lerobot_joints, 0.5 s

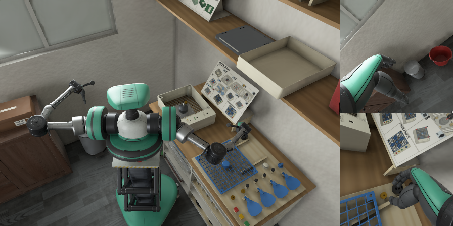R joints 107 132 -111 91 101 -45 -33, 204 -690 898, 1 0 -100, 96 -27 1, 34, tips 14 22 125, 24 71 126, 6 71 125, -10 40 66, -21 39 59. L joints 65 113 -49 136 77 -69 58, 365 404 1096, 0 0 -100, -91 -42 0, 96, tips 15 12 123, 21 -106 124, 4 -106 125, -13 -107 122, -28 -104 102. Torso joints 290. Base. Camera -839 -221 2271, 67 1 -74, 1 -100 -1
{"right_j1.pos": 107.0, "right_j2.pos": 131.9, "right_j3.pos": -111.4, "right_j4.pos": 91.3, "right_j5.pos": 101.2, "right_j6.pos": -44.9, "right_j7.pos": -32.6, "right_grip.pos": 35, "right_thumb_x.pos": 14.4, "right_thumb_y.pos": 22.2, "right_thumb_z.pos": 124.7, "right_index_x.pos": 24.0, "right_index_y.pos": 71.1, "right_index_z.pos": 125.6, "right_middle_x.pos": 5.9, "right_middle_y.pos": 71.3, "right_middle_z.pos": 125.3, "right_ring_x.pos": -9.7, "right_ring_y.pos": 40.4, "right_ring_z.pos": 65.9, "right_little_x.pos": -21.0, "right_little_y.pos": 38.7, "right_little_z.pos": 59.1, "left_j1.pos": 64.9, "left_j2.pos": 113.4, "left_j3.pos": -48.9, "left_j4.pos": 136.2, "left_j5.pos": 76.9, "left_j6.pos": -69.2, "left_j7.pos": 57.7, "left_grip.pos": 100, "left_thumb_x.pos": 15.1, "left_thumb_y.pos": 12.0, "left_thumb_z.pos": 123.1, "left_index_x.pos": 21.1, "left_index_y.pos": -105.7, "left_index_z.pos": 124.2, "left_middle_x.pos": 4.0, "left_middle_y.pos": -106.2, "left_middle_z.pos": 125.3, "left_ring_x.pos": -12.5, "left_ring_y.pos": -106.9, "left_ring_z.pos": 121.5, "left_little_x.pos": -28.1, "left_little_y.pos": -104.4, "left_little_z.pos": 102.2, "t1.pos": 290.3, "forward.pos": 0.0, "left.pos": 0.0, "turn_left.pos": 0.0}

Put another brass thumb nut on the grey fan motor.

{"right_j1.pos": 110.8, "right_j2.pos": 130.6, "right_j3.pos": -118.3, "right_j4.pos": 86.7, "right_j5.pos": 103.2, "right_j6.pos": -41.6, "right_j7.pos": -38.4, "right_grip.pos": 36, "right_thumb_x.pos": 14.3, "right_thumb_y.pos": 21.7, "right_thumb_z.pos": 124.6, "right_index_x.pos": 24.0, "right_index_y.pos": 71.1, "right_index_z.pos": 125.7, "right_middle_x.pos": 5.9, "right_middle_y.pos": 71.3, "right_middle_z.pos": 125.4, "right_ring_x.pos": -9.8, "right_ring_y.pos": 40.5, "right_ring_z.pos": 65.6, "right_little_x.pos": -20.7, "right_little_y.pos": 38.5, "right_little_z.pos": 58.9, "left_j1.pos": 64.9, "left_j2.pos": 113.3, "left_j3.pos": -48.8, "left_j4.pos": 136.2, "left_j5.pos": 76.8, "left_j6.pos": -69.3, "left_j7.pos": 57.7, "left_grip.pos": 100, "left_thumb_x.pos": 15.1, "left_thumb_y.pos": 12.0, "left_thumb_z.pos": 123.1, "left_index_x.pos": 21.1, "left_index_y.pos": -105.7, "left_index_z.pos": 124.2, "left_middle_x.pos": 4.0, "left_middle_y.pos": -106.2, "left_middle_z.pos": 125.3, "left_ring_x.pos": -12.5, "left_ring_y.pos": -106.9, "left_ring_z.pos": 121.5, "left_little_x.pos": -28.1, "left_little_y.pos": -104.4, "left_little_z.pos": 102.2, "t1.pos": 290.3, "forward.pos": 0.0, "left.pos": 0.0, "turn_left.pos": 0.0}
